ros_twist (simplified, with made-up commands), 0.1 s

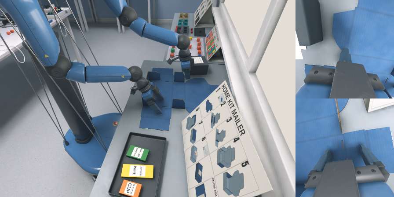R 493 -77 20, 53 2 -85, 4 -100 0, 94. L 629 162 42, 21 1 -98, 4 -100 0, 0. Base. Camera 584 -740 675, -17 72 -67, 98 19 -4

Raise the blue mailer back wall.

right_twist: {linear: {x: 0.000, y: 0.000, z: 0.000}, angular: {x: 0.00, y: 0.00, z: 0.00}}
right_gripper: {position: 0.094}
left_twist: {linear: {x: 0.008, y: 0.007, z: -0.007}, angular: {x: 0.00, y: 0.00, z: 0.00}}
left_gripper: {position: 0.000}
cmd_vel: {linear: {x: 0.000, y: 0.000}, angular: {z: 0.00}}
